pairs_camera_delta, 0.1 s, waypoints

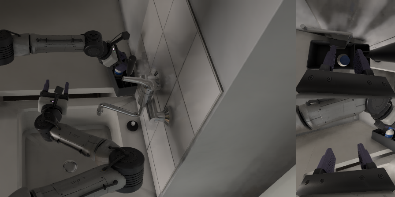R -322 -42 1337, 0 -78 63, 98 13 16, 56. L -104 -144 1520, 57 33 75, 24 81 -54, 44. Base. Camera 1239, 20 -58 -78

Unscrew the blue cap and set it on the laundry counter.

R: position x=+0 y=+0 z=+0 | L: position x=+0 y=+0 z=+0 rotation rx=-0.1 ry=-0.5 rz=-0.7 grip=-40 | base forward=+0 left=+0 turn_left=+0.0
